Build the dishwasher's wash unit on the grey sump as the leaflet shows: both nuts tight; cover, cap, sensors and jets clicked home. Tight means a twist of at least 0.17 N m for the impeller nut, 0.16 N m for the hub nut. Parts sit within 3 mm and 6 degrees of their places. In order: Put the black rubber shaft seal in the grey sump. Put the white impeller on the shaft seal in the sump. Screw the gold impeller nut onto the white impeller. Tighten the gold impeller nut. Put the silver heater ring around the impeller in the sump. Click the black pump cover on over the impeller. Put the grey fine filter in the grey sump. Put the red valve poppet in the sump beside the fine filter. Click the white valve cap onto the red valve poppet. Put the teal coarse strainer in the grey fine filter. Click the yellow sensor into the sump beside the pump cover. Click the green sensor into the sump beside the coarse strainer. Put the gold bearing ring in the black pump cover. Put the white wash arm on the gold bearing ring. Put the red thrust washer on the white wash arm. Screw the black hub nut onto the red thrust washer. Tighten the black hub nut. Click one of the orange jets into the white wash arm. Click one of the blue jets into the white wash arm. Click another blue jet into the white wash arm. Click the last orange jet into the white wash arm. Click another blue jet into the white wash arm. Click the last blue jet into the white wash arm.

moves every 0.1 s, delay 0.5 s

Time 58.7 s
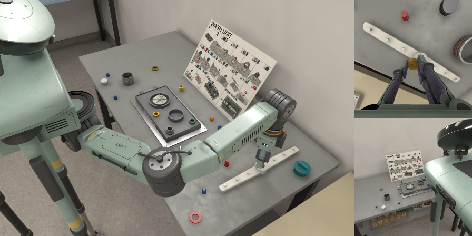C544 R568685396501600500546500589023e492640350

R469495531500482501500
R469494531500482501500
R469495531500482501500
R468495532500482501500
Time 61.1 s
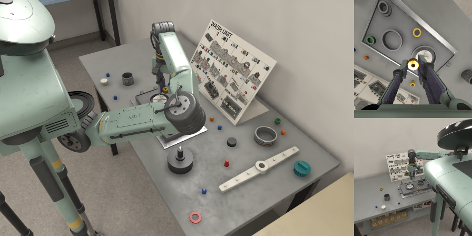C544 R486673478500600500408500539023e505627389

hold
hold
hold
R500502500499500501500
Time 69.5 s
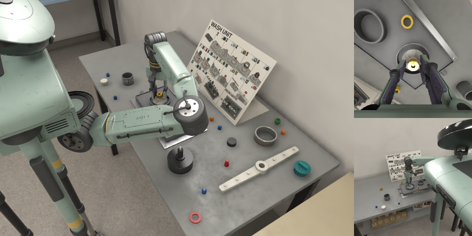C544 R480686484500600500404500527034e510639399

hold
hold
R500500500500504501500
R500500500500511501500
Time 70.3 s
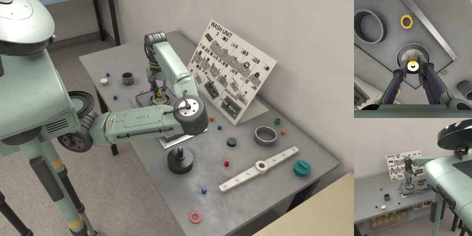C544 R480686484500600500404500527023e510639400

R500501500501552500500
R500501500501553500500e495487496
R500501500501553500500e498496498
R499501500501553500500e500501499
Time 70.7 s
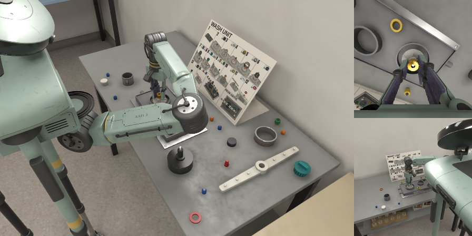C544 R480686484500600500420500560023e509635399

R499501501501553500500e501503500
R499501501501553500500e499498499
R499501501501553500500e501502499
R499501501501553500500e501501499
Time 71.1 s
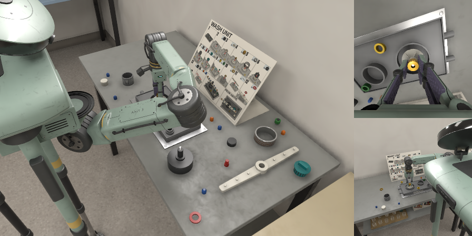C544 R480687483500600500486500599023e506628397

R499501501501553500500e502505500
R499501501501553500500
R500501501501551500500e500502500
R500501501501553500500e501503499
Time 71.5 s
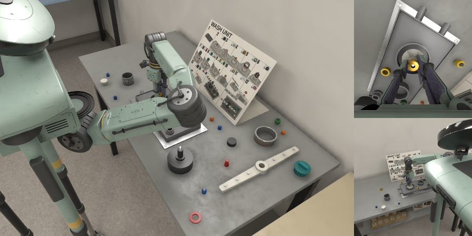C544 R480687483500600499561500579023e506628397

R500501502501553500500e500500500
R500501502501553499500e500500501
R500501502500552499500e501502501
R500501501500552500500e501503501
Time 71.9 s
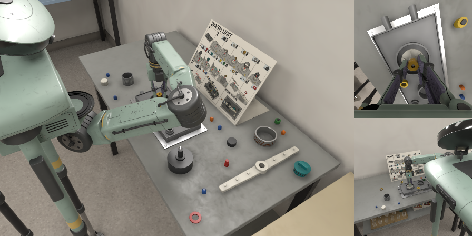C544 R480687483500600499599500511023e506627397

R500501501500553500500e499497500
R500501501500552500500e501502501
R500501501500553500500
R501501501500552500500e500500501
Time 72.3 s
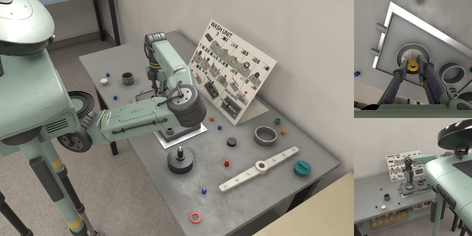C544 R480687483500600500577500436023e506628397

R501501501500541500500e503508501
R500500501500520500500
hold
hold
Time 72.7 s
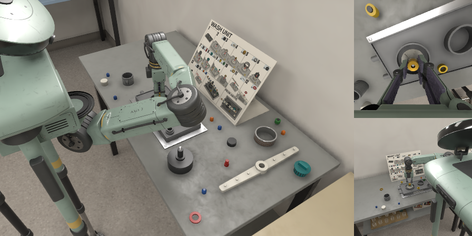C544 R480687483500600500508500400023e507628397

R500500501500499500515
R500500501500499500511
hold
R500500500
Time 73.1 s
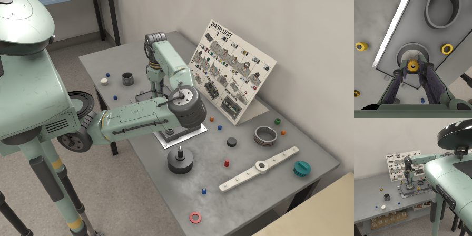C544 R480687484500600500454500411023e507629397

R500500500500496500500
R500500500500477500500
R500500500500457500500
R500500500500447499500
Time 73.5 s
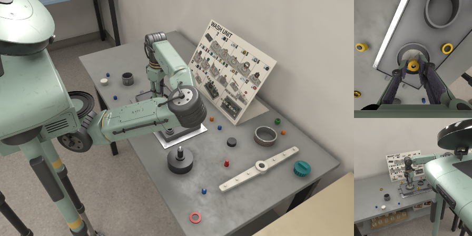C544 R480687484500600500453500412030e507629398

R500500500500445499500e506520504
R500500499500446500500
R501501499500447500500
R500500500500445500500e500501501
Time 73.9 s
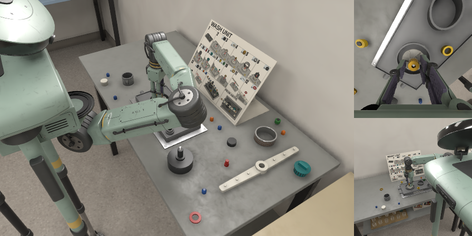C544 R480687484500600500467500406034e507630398

R500500500500445500500
R500500500500446500500e500500500
R500500500500447500500e500499499
R500500500500446499500
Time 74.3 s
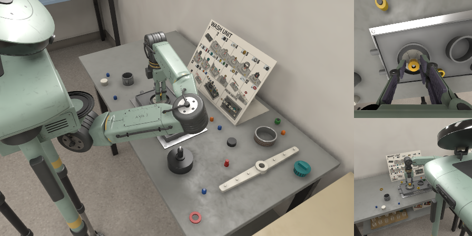C544 R480687484500600500545500411034e510639399

R500500500500446500500e499497500
R500500500500445500500
R500499500500445500500e501504501
R500500500500445500500e499497500
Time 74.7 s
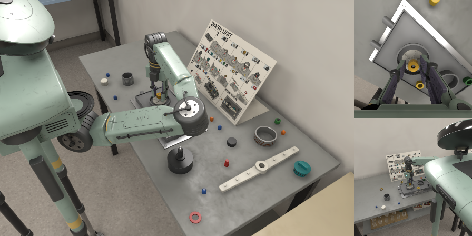C544 R480687484500600500596500473034e510640400

R501500500500446500500
R500500500500446500500e499496499
R500500500500446500500e499495499
R500500500500446499500e501503501
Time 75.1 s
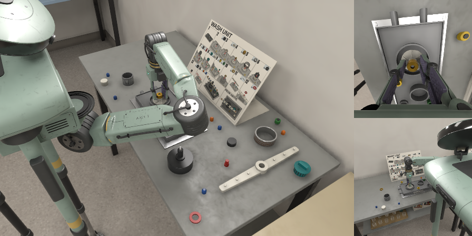C544 R480687484500600500586500551034e510640400

R500500500500445500500e500500500
R500500500500446500500
R500500499500446500500e500500499
R500500500500447500500e499495499
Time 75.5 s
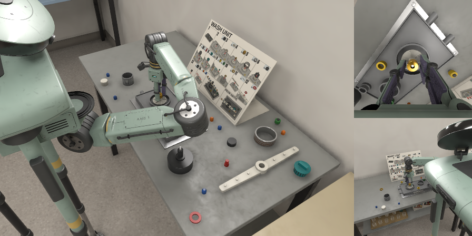C544 R480687484499600500520500598034e510640399

R500500500500450499500
R500500500500468500500
R500500500500489500500
R500500500
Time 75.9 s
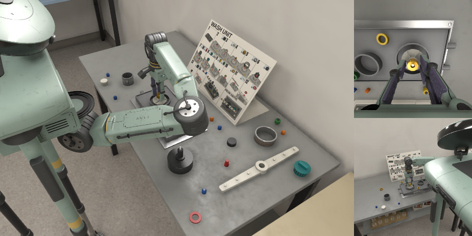C544 R480686484500600500442500581034e510641400

R500500500500500500500
hold
hold
R500500500500500500482
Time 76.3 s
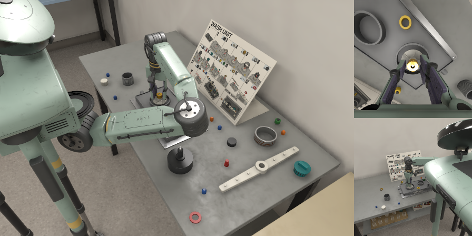C544 R480687484500600500404500527034e510642400

hold
hold
hold
hold
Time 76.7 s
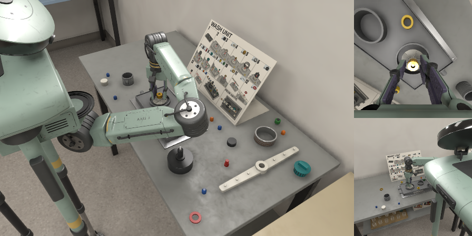C544 R480687484500600500403500526034e510642400

hold
hold
hold
R500500500500501500500
